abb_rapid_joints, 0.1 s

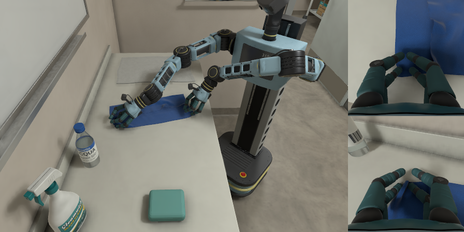R joints 81 23 -89 44 -150 47 -19, 799 -313 928, 80 -35 -50, -40 -92 0, 11, tips 19 -8 131, 19 19 131, -19 12 131, -19 -15 131. L joints 118 0 -118 95 -99 46 -16, 496 -124 926, 49 -28 -82, -51 -86 -1, 2, tips 19 8 131, 19 -10 131, -19 -16 132, -19 15 131. Torso joints 629. Camera 1187 421 1657, -55 -51 -66, -69 73 1
T_ROB_R: MoveAbsJ [81.4,23.4,-88.8,44.3,-149.8,47.4,-19.4], vmax, fine, tool0;
T_ROB_R: g_MoveTo 11.2;
T_ROB_R: Set_thumb [18.6,-8.4,131.0];
T_ROB_R: Set_index [18.6,18.9,130.7];
T_ROB_R: Set_middle [-18.6,11.8,131.2];
T_ROB_R: Set_ring [-18.6,-15.5,131.1];
T_ROB_L: MoveAbsJ [117.9,-0.4,-117.8,95.1,-99.5,46.4,-16.3], vmax, fine, tool0;
T_ROB_L: g_MoveTo 2.2;
T_ROB_L: Set_thumb [18.6,8.1,131.3];
T_ROB_L: Set_index [18.6,-10.3,131.2];
T_ROB_L: Set_middle [-18.6,-16.2,131.8];
T_ROB_L: Set_ring [-18.6,15.0,131.0];
Set_torso [629.2];

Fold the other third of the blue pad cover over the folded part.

T_ROB_R: MoveAbsJ [81.3,24.1,-88.8,44.9,-149.7,47.3,-19.5], vmax, fine, tool0;
T_ROB_R: g_MoveTo 7.3;
T_ROB_R: Set_thumb [18.6,-3.4,131.0];
T_ROB_R: Set_index [18.6,19.5,130.6];
T_ROB_R: Set_middle [-18.6,6.8,131.2];
T_ROB_R: Set_ring [-18.6,-11.3,131.0];
T_ROB_L: MoveAbsJ [117.5,-1.4,-117.6,94.3,-99.4,46.4,-16.1], vmax, fine, tool0;
T_ROB_L: g_MoveTo 0.0;
T_ROB_L: Set_thumb [18.6,3.1,131.3];
T_ROB_L: Set_index [18.6,-5.3,131.2];
T_ROB_L: Set_middle [-18.6,-9.2,130.8];
T_ROB_L: Set_ring [-18.6,10.0,131.0];
